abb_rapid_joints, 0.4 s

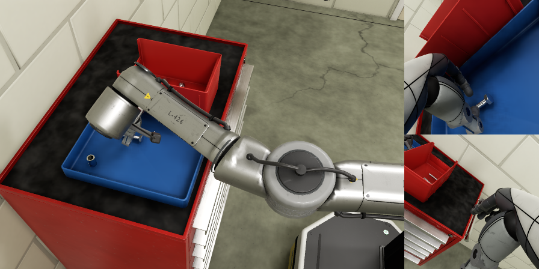R joints 66 83 -38 143 77 -90 75, 518 -265 249, 0 0 -100, 100 0 0, 104, tips 9 -10 133, 25 112 135, 7 113 135, -11 113 131. L joints 78 28 -56 40 104 -65 -69, 847 121 31, 20 -1 -98, -10 99 -3, 9, tips 17 -33 122, 18 -69 124, 7 -46 80, -11 -44 71. Torso joints 759. Camera 548 603 724, 15 -60 -79, -96 -27 2
T_ROB_R: MoveAbsJ [66.3,82.9,-37.8,143.0,76.9,-90.2,75.5], vmax, fine, tool0;
T_ROB_R: g_MoveTo 103.7;
T_ROB_R: Set_thumb [8.8,-10.0,133.1];
T_ROB_R: Set_index [24.9,112.2,134.9];
T_ROB_R: Set_middle [6.5,112.7,135.3];
T_ROB_R: Set_ring [-11.4,113.1,131.3];
T_ROB_L: MoveAbsJ [78.0,27.8,-56.2,40.4,103.7,-65.2,-69.2], vmax, fine, tool0;
T_ROB_L: g_MoveTo 8.7;
T_ROB_L: Set_thumb [16.7,-32.9,122.4];
T_ROB_L: Set_index [17.9,-69.2,123.7];
T_ROB_L: Set_middle [7.1,-46.5,79.8];
T_ROB_L: Set_ring [-11.0,-43.6,70.9];
Set_torso [759.1];

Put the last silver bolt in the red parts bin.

T_ROB_L: MoveAbsJ [77.6,28.0,-56.2,41.1,103.6,-64.9,-69.0], vmax, fine, tool0;
T_ROB_L: Set_thumb [16.5,-32.2,122.4];
T_ROB_L: Set_index [18.0,-68.1,123.6];
T_ROB_L: Set_middle [7.0,-46.6,80.0];
T_ROB_L: Set_ring [-11.0,-43.4,70.3];
